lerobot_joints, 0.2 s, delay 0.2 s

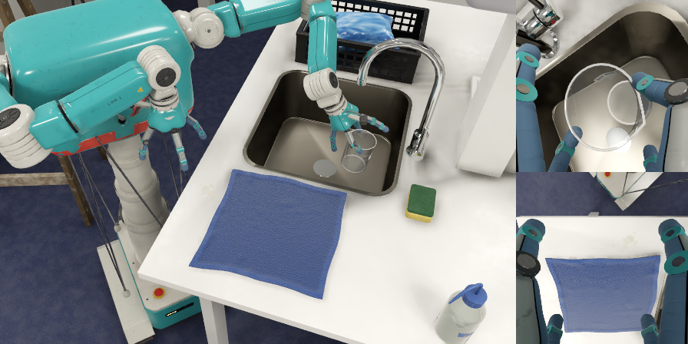R joints 102 14 -60 87 100 -102 5, 347 69 1133, 0 0 -100, 0 100 0, 126, tips 0 -73 123, 72 0 123, 0 72 123, -72 0 123. L joints 24 97 -36 118 -125 76 9, 402 567 981, 31 47 -83, 84 -54 1, 69, tips 0 44 123, 76 0 122, 0 -39 123, -76 0 122. Torso joints 481. Camera 1139 -107 1923, -60 29 -75, 45 90 0
{"right_j1.pos": 102.2, "right_j2.pos": 14.4, "right_j3.pos": -60.2, "right_j4.pos": 86.9, "right_j5.pos": 99.6, "right_j6.pos": -102.1, "right_j7.pos": 5.3, "right_grip.pos": 100, "right_thumb_x.pos": 0.0, "right_thumb_y.pos": -72.5, "right_thumb_z.pos": 123.2, "right_index_x.pos": 72.4, "right_index_y.pos": 0.0, "right_index_z.pos": 123.3, "right_middle_x.pos": 0.0, "right_middle_y.pos": 72.4, "right_middle_z.pos": 123.3, "right_ring_x.pos": -72.4, "right_ring_y.pos": 0.0, "right_ring_z.pos": 123.3, "left_j1.pos": 24.2, "left_j2.pos": 96.6, "left_j3.pos": -36.0, "left_j4.pos": 118.3, "left_j5.pos": -125.2, "left_j6.pos": 76.3, "left_j7.pos": 8.8, "left_grip.pos": 55, "left_thumb_x.pos": 0.0, "left_thumb_y.pos": 43.6, "left_thumb_z.pos": 122.8, "left_index_x.pos": 76.1, "left_index_y.pos": 0.0, "left_index_z.pos": 121.7, "left_middle_x.pos": 0.0, "left_middle_y.pos": -38.6, "left_middle_z.pos": 122.7, "left_ring_x.pos": -76.1, "left_ring_y.pos": 0.0, "left_ring_z.pos": 121.7, "t1.pos": 481.3}

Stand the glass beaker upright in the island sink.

{"right_j1.pos": 102.2, "right_j2.pos": 14.4, "right_j3.pos": -60.2, "right_j4.pos": 87.0, "right_j5.pos": 99.6, "right_j6.pos": -102.1, "right_j7.pos": 5.3, "right_grip.pos": 100, "right_thumb_x.pos": 0.0, "right_thumb_y.pos": -72.5, "right_thumb_z.pos": 123.2, "right_index_x.pos": 72.3, "right_index_y.pos": 0.0, "right_index_z.pos": 123.3, "right_middle_x.pos": 0.0, "right_middle_y.pos": 72.3, "right_middle_z.pos": 123.3, "right_ring_x.pos": -72.3, "right_ring_y.pos": 0.0, "right_ring_z.pos": 123.3, "left_j1.pos": 19.3, "left_j2.pos": 84.7, "left_j3.pos": -42.2, "left_j4.pos": 111.8, "left_j5.pos": -140.0, "left_j6.pos": 72.2, "left_j7.pos": 12.9, "left_grip.pos": 43, "left_thumb_x.pos": 0.0, "left_thumb_y.pos": 20.7, "left_thumb_z.pos": 117.7, "left_index_x.pos": 75.4, "left_index_y.pos": 0.0, "left_index_z.pos": 122.1, "left_middle_x.pos": 0.0, "left_middle_y.pos": -8.2, "left_middle_z.pos": 112.5, "left_ring_x.pos": -75.4, "left_ring_y.pos": 0.0, "left_ring_z.pos": 122.1, "t1.pos": 481.2}
